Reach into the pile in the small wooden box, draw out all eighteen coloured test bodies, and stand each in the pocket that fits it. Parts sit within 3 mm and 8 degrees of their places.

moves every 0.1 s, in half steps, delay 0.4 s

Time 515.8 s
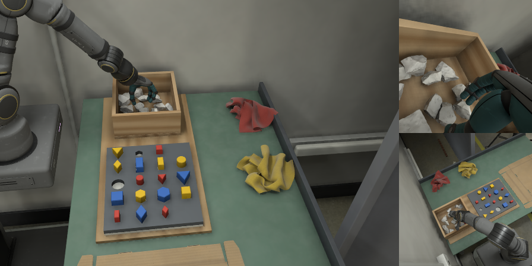C542 R460703511492600496586509550042t513512604i518567605m504566605e394598473

R480508463489526506500
hold
R495502487496510501500
R500500494498504501500
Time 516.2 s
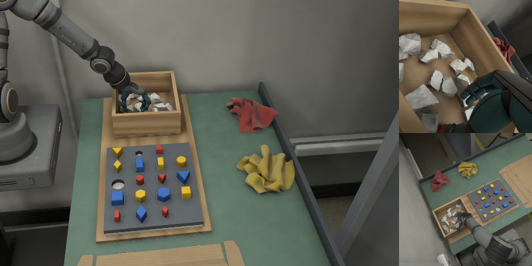C542 R455705503486599492594516529042t513512604i518567605m504566605e383600481

hold
hold
hold
R497508499
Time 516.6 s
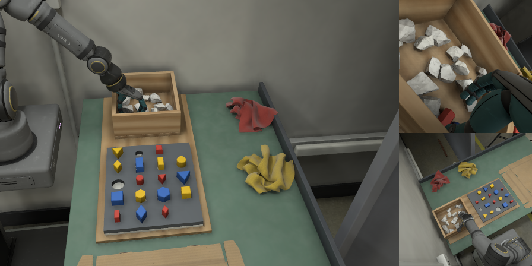C542 R453705499483598490596518520042t513512604i518567605m504566605e377603486

R495516498
R494522496
R494524496
R496520495
R497516497
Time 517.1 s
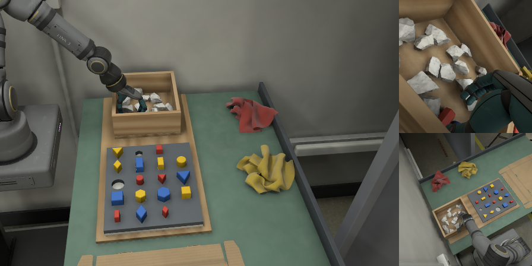C542 R452706499483598490596518519042t513512604i518567605m504566605e377603486

R499512496
R499510496t499498500
R499508496t499497500
hold
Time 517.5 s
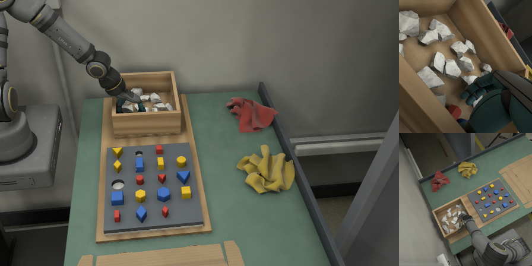C542 R452709499483598490596518519040t513514604i518567605m504566605e379604486

Rt499496500
hold
hold
R502500499t500496500
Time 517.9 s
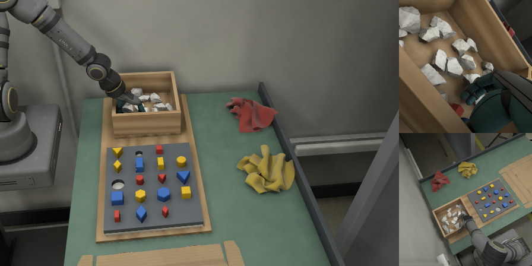C542 R452711499483598490596518519040t513514604i518567605m504566605e380604486

R504500499
R506500500t500495501
R509500501
R513500500
R515502499
R513502500t500501500
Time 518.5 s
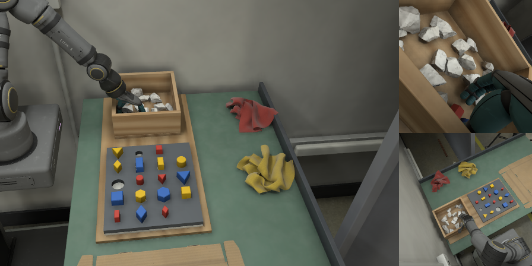C542 R452711499483598490596519519042t513512604i518567605m504566605e381604486

hold
Rt499504499
Rt499505499
Rt500506499
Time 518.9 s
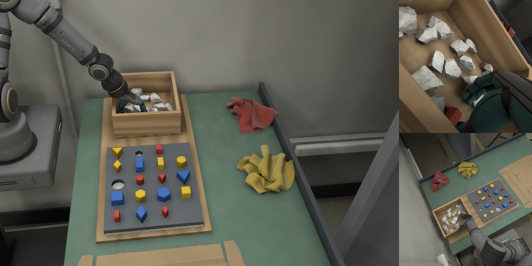C542 R453711499483598490596519519046t513508605i518567605m504566605e382604487

Rt500506500m499501501
Rm499502501
Rt500505500
Rt500506500
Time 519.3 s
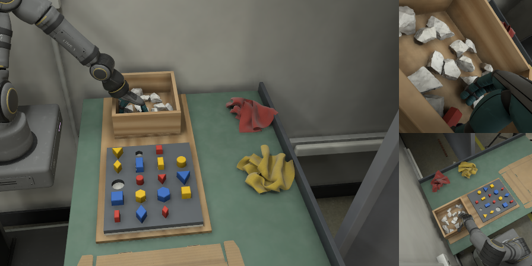C542 R454711499483598490596519519045t512508604i518567605m504566605e382605487

R506500498503500497500
R508498499503502492500m500501500
R510498498505502490500t500506500
R510498498504502488500t501506500m501500500
R510498498506502487500
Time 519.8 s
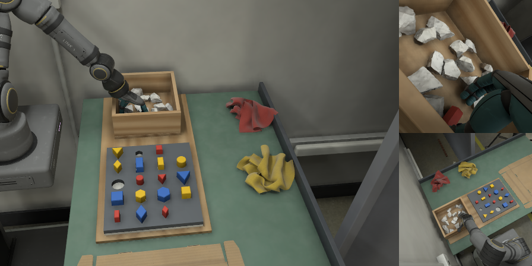C542 R454711499483598490596519519044t512510604i518567605m503567606e382605487

R511498500506502487500
hold
R507500502502502495500t501507499
hold
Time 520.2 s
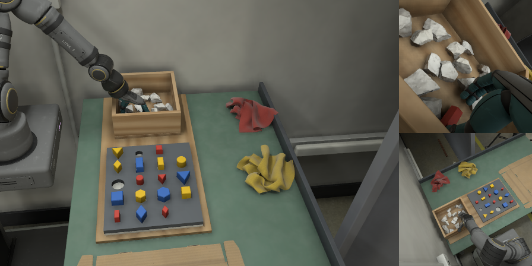C542 R455711499487599492597514519044t512511605i518567605m503567606e383604486

hold
R502502499
Rt501503500
Rt501502500m499500499
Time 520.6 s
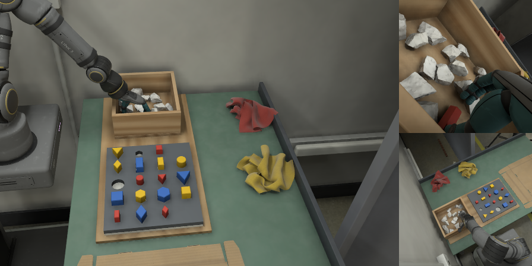C542 R456710499492599494598509518042t512512605i518567605m504567606e384602483

hold
R499500498t501501500
R495496498
R490496497503498497500t501500500
R485494499504496494500
R487498499t500498500
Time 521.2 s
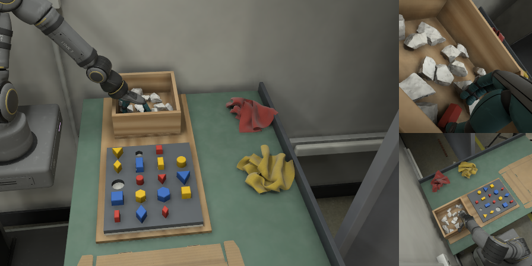C542 R456710499492600494598509518040t513515604i518567605m503567605e384602484

R491504499503496497500
R497510499t499497500
R499516498
R501518497
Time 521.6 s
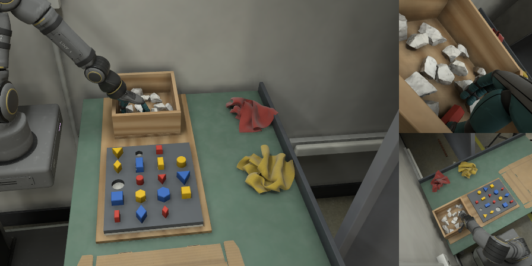C542 R455710499493600495598508518039t513515604i518567605m503567605e384601482

R500518500
R502512499
hold
Rm501501501
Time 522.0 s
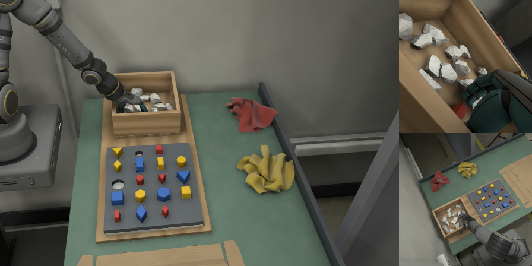C542 R454711499495600496598506520042t513513604i518567605m503567605e387600479

hold
Rm500503502
Rm500504502
Rm500505502
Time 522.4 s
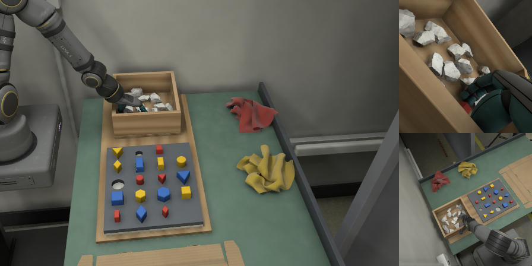C542 R454713499495600496598505520041t513512604i518567605m503565604e389600478

Rm500504501
hold
hold
hold
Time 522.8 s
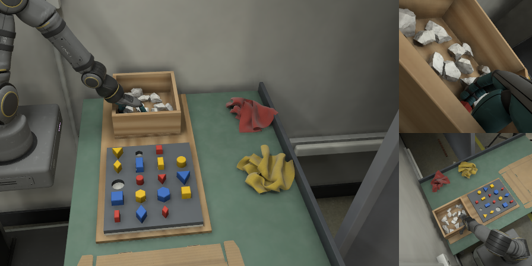C542 R454713499495600496598505520041t513512604i518567605m504565605e390600478

Rm499501500
hold
R500502496500508500500
R500500496500514500500m500500499
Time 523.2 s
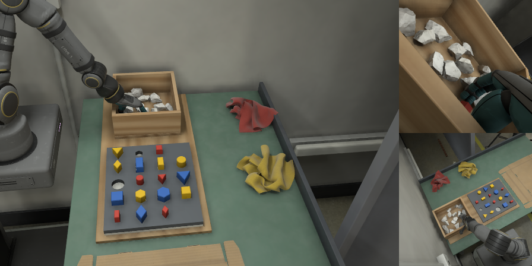C542 R454713499495600496598506520043t513512604i518567605m504568606e390600479

R500500494500522500500
R500498496500522500500
R501496497501518497500
Rm500499500
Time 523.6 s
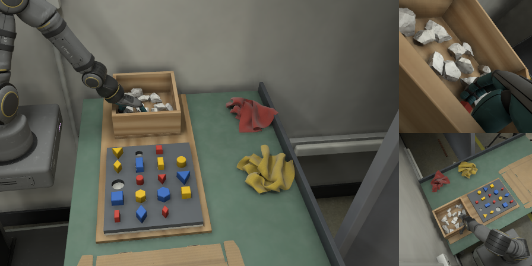C542 R454713499495600496598506520043t513512604i518567605m503568606e389600479

hold
hold
hold
hold
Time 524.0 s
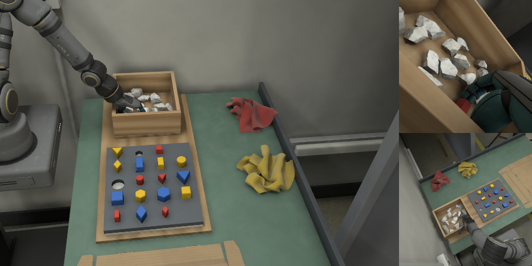C542 R454713498495600497599506509043t513512604i518567605m503568605e383603485

Rt500505500i500495500m500495500
hold
Ri500495500m500495500
Rt500504500i500495500m500495500
Rt500499500i500501500m500495500
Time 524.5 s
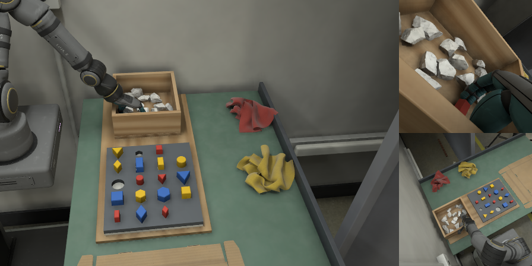C542 R454713499495600497600505507042t513512604i518567605m503567605e381604487

Rt500501500i500499500m500500499
Rt500505499i500497499m500500499
Rt501510499i500494499m500499499
Rt501510499
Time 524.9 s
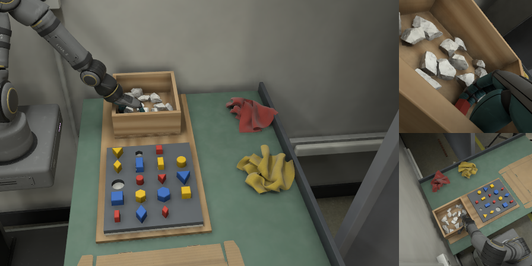C542 R454713499495600497600505507034t513515604i518562605m503562605e381604487

Ri500494499m500497500
Rm500496500
hold
hold
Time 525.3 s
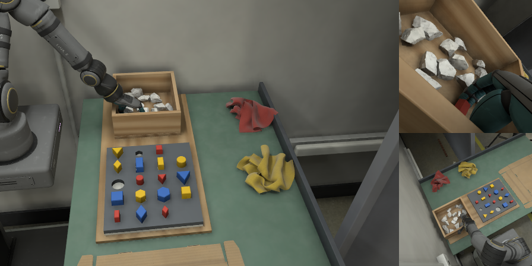C542 R454713499495600497600505507033t513516604i518561605m503561605e381604487

R499492498
R502484499498500501500
R504468500496500501500e434530535
R511450502492500501500
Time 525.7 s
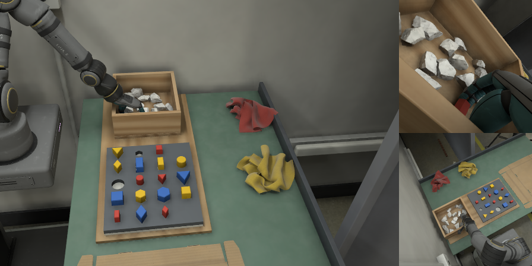C542 R454713499495600497600505507032t513517604i518561605m503561605e381604487

R521428505487498499500
R529410502481498496500t498509498
R538400494477496496500
R547398482474498495500
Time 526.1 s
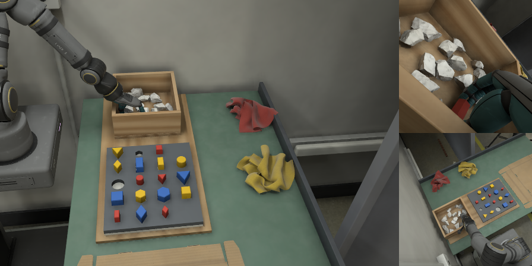C542 R454711498495600496600505507032t514516605i518561605m503561606e378605488

R557410464479496495500
R566430447485496495500
R575460431494496496500
R580488423500496496500
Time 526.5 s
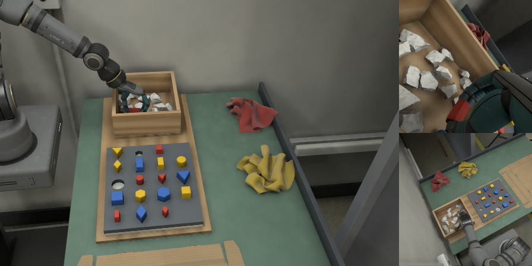C542 R458700499496599488600505507032t513516604i518561605m503561606e365614496

R585512419505496496500
R587528418507496495500e619454447
R585546414509496496500
R580558417512498498500
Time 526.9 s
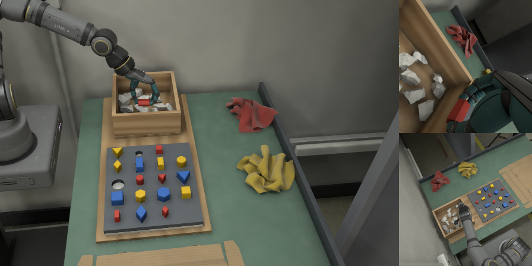C542 R467688492499598479600503509032t512516604i518561605m503561606e368614496

R569560423514498497500
R560556432514498497500e613476380
R547552448512498498500
R533550462510498498500t502509498e584492366
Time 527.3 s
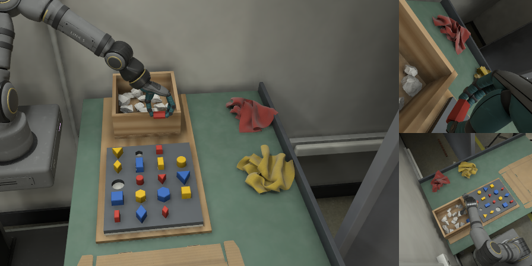C542 R480691480500598482599502511032t512516604i518561605m503561606e385607489

R521546477510500498500e572498362
R514536486
R509524495507500497500
R504514500
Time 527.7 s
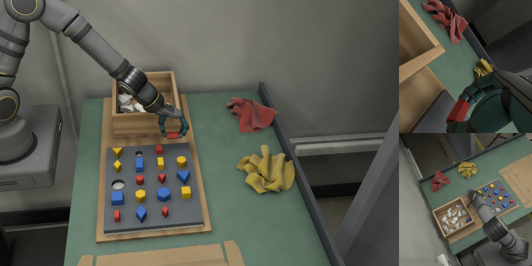C542 R490701469501599488599500513032t512516604i518561605m503561606e404603473

hold
hold
R500500500503500501500
R502500499
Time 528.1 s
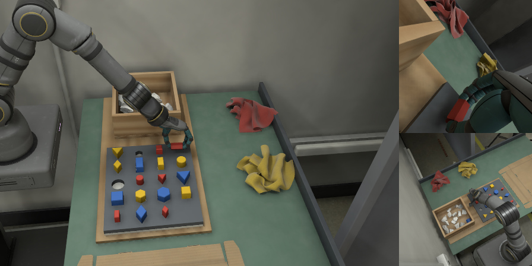C542 R492708466502600491599499513032t513517604i518561605m503561606e414603455

hold
Rt500509499m500496498
R500500500
R500504500498500501500e502502499
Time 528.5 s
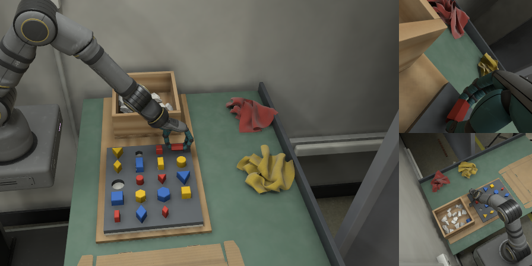C542 R493709466502600493599499513032t513517604i518561605m503561606e415603453

R498506501496502501500
R499510503494502502500
R500510504495502504500
R498510505493502505500
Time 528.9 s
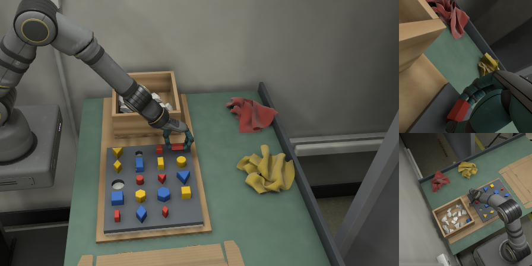C542 R493709466502600493599499513032t513516604i518561605m503560605e415603453

R500508504
R500506504
hold
hold
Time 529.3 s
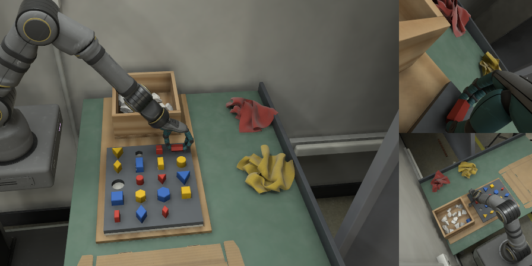C542 R493710467501600491599501512032t513516604i518561605m503560605e416604455

R501502502498500501500
hold
hold
hold
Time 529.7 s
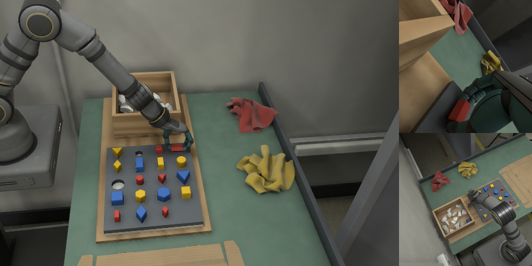C542 R492711467499599489599502511032t512517604i518561605m503561605e415605459

hold
Rt501506499i500496499m500498499
Rt500502500i500499500m500499500
Rt500499500i500501500m500501500
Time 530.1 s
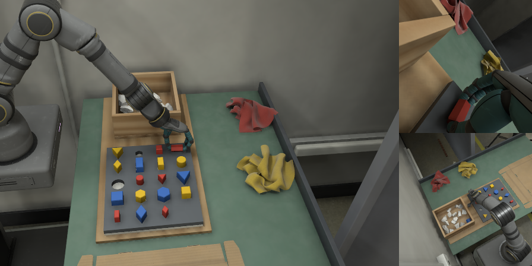C542 R492711467499599488599502511032t512517604i518561605m503561605e415605460

Rt500499500i500501500m500501500
Rt500498500i500502500m500502500
R500500500t500498500i500503500m500503500
Rt500497500
Rt501498500i500502500m500502500
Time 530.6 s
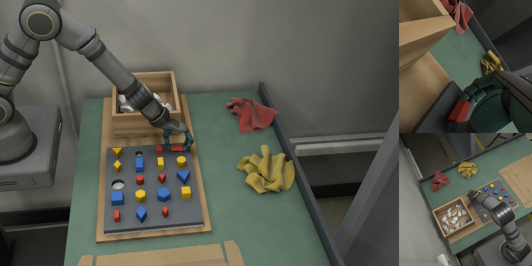C542 R492711467499599488599502511033t511516604i518562605m503561605e415605461

Ri500502500m500502500
hold
hold
hold
R500494500495500498500
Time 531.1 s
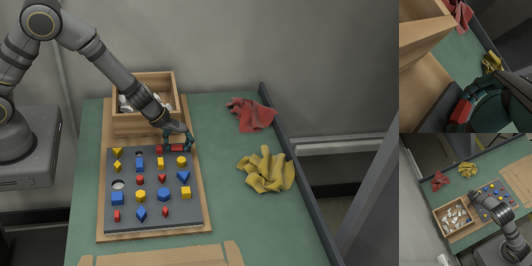C542 R492711467499599488599502511040t512513604i518565605m503565605e415605461

R500486500490500495500
R499478503484498491500
R498472501479498491500
R498470501479498489500
R498470501479498489500
hold
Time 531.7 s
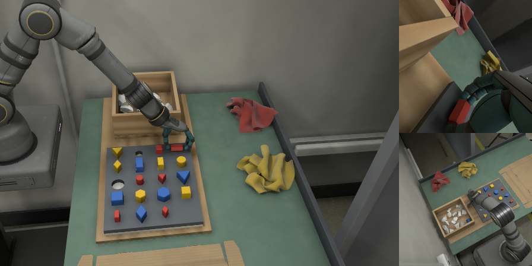C542 R492710468500599486599501511041t512512604i518566605m503566605e415605461

hold
hold
hold
hold
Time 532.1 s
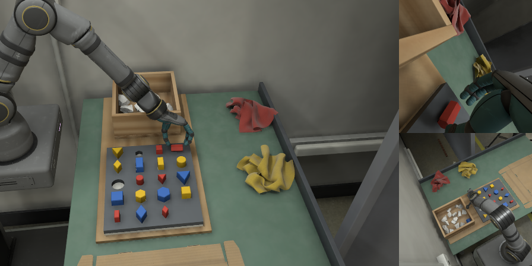C542 R492706467506597475599497512041t512512604i518566605m503566605e412603463

R499498498494490496500t500506500i500495500m500496500
R499496498488480492500
R499496498483470489500m500496500
R499498498482462486500t500501500i499500500m501500500
R499498498480460486500t501505499i500497500m500499500
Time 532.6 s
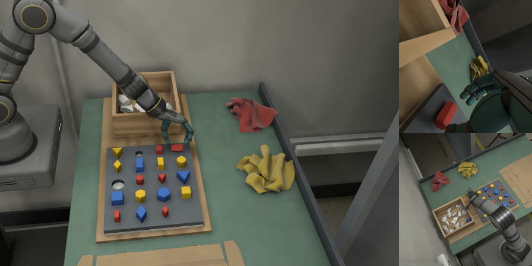C542 R492705467508596473599496513041t512512604i518566605m503566605e411603463

R499500498477458485500t500499500i500501500m500501500
R498500501475460486500t501503500i500498500m500499500
R498502501473460485500t500499500m500498500
R496504501473460485500t500501500m500499500
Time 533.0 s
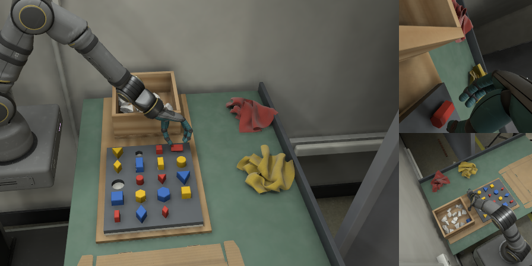C542 R492704467518592466596492528032t512518604i518562605m503563605e410602462

R497504499472462483500t500505499i500496500m500498500
R495504498474462482500t500499500i500501500m500501500
R495502498475462479500t500503500i500498500m500499500
R492502497477460479500t500497501i500502501
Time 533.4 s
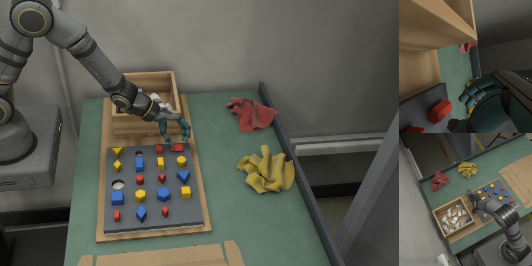C542 R493704466533585460586490549029t513519604i518560605m503561605e411602459

R492502497479458478500i500501500
R492502497484458480500
R490502497489456483500
R490502495494456485500
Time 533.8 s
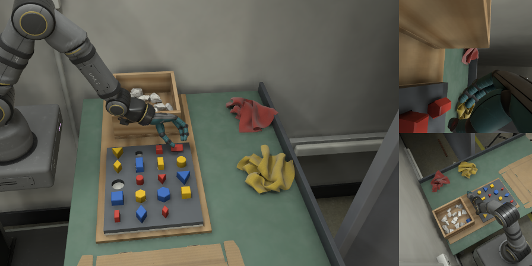C542 R492704466549575457574490567026t513521604i518559605m503561605e413602457

R490502495497452486500
R489502493500452489500
R488502492504450494500
R488502492506450498500
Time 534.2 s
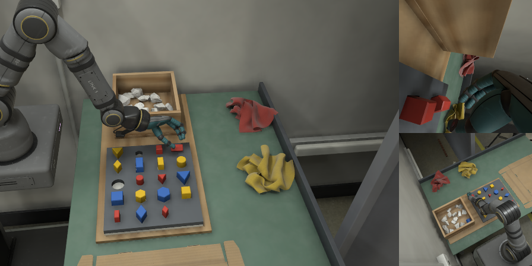C542 R492704466566565463555490583028t513519605i518560605m503560605e415603455

R488502490507450502500
R488504490508450505500
R487504488510452509500
R488506492511454511500
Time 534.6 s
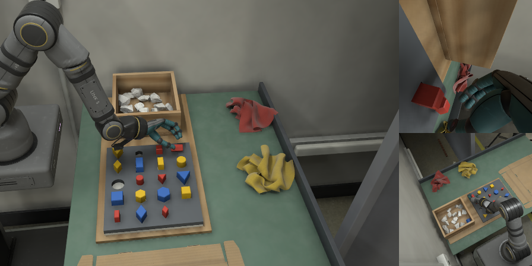C542 R490704466577561482532488594029t513519605i518560605m503560605e417605449

R491510493509458512500
R497516497505470509500
R502522499
R504518500501492502500
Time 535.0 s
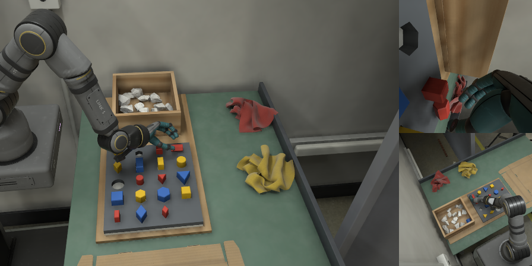C542 R489705465578563502510484598029t513519605i518560605m503560605e419606444

hold
R502504499
hold
hold
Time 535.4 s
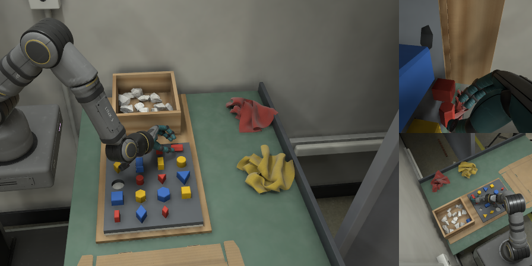C542 R488707465573566518493481598029t513519605i518560605m503560605e423610441

R503504501
R505506502501498502500
R506508504
R503510503503496501500
R503510503
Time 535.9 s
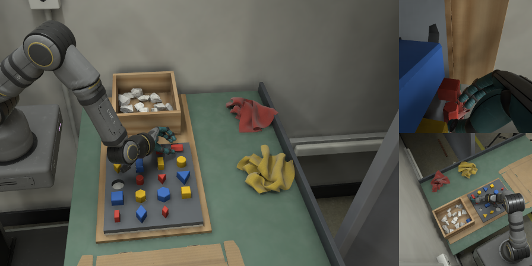C542 R488708465572566519492481598029t513519605i518560605m503560605e424611440

R503510501
R503508501
R502508499
hold
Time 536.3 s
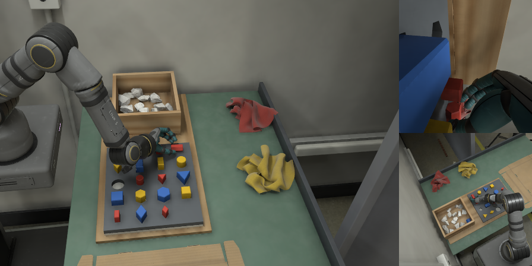C542 R489710466572567521491480598029t513519605i518560605m503560605e425612440

hold
hold
Rt501503500i500498500m500498500
Rt501505500i500496500m500496500
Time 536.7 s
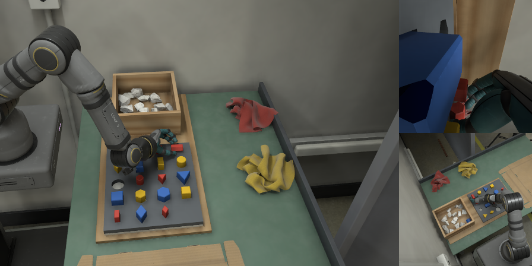C542 R489711466572566521490479597028t512519605i518560605m503560605e426614440

hold
Rt501505500i500496500m500496500
Rt501504500i500496500m500496500
Rt501499500i500501500m500496500
Ri500501500m500496500
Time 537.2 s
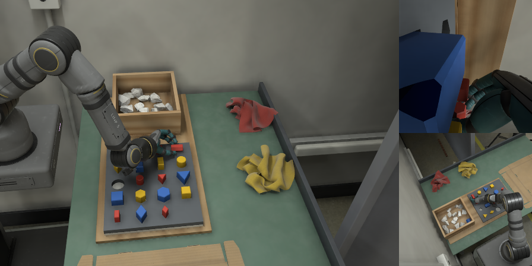C542 R489711466572566521490480597025t512521604i518558605m503558605e426614440

Rt501501500i500499500m500500501
R500500500t501506499i500496500m500501500
Rt501508498i500495499m500500499
Rt501506499i500496499
